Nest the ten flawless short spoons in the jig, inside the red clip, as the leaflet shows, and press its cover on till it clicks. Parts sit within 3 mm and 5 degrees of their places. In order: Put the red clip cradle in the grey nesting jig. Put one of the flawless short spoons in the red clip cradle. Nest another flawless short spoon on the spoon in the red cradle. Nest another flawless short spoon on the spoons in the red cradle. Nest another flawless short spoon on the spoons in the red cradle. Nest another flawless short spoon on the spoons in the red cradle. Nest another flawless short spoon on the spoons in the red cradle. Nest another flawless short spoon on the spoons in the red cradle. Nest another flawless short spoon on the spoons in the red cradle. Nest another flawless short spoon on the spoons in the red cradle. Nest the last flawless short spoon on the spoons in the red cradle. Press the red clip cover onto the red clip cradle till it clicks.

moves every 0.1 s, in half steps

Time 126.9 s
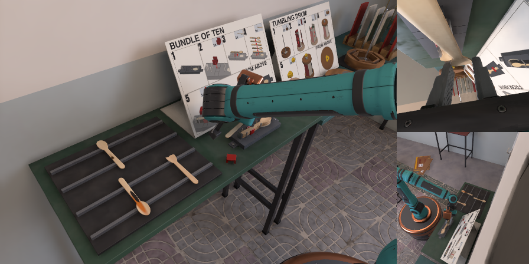C541 R545639436549562561422500563026

R606512549500536497500
R575508535501526499500
R548504523501518499500
hold
hold
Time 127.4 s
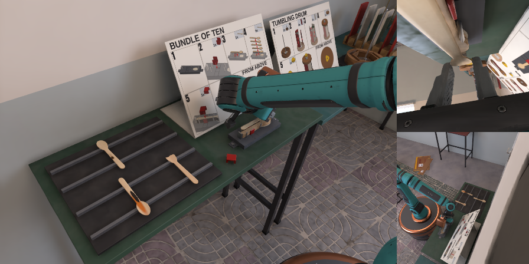C541 R560641443560562551435500576026

hold
hold
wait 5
R501502498
R501504498500498500500
R501510498
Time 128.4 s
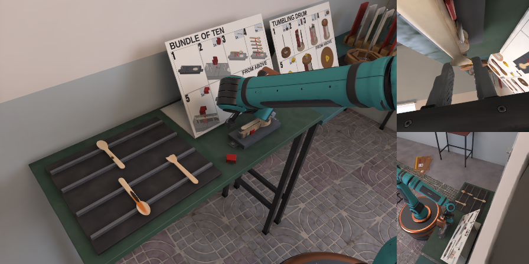C541 R560642444560561551435500576026

R501512498
R501514498
R501512498
hold
R501504498502500501511
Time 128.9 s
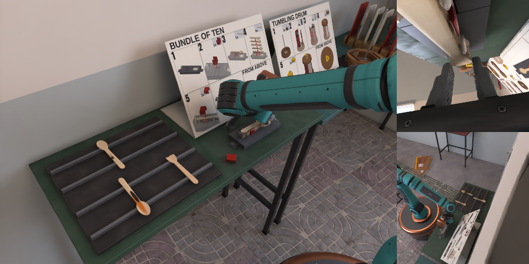C541 R560645444560561552434500575026

hold
hold
hold
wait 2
R503494500500500500506
R501490498
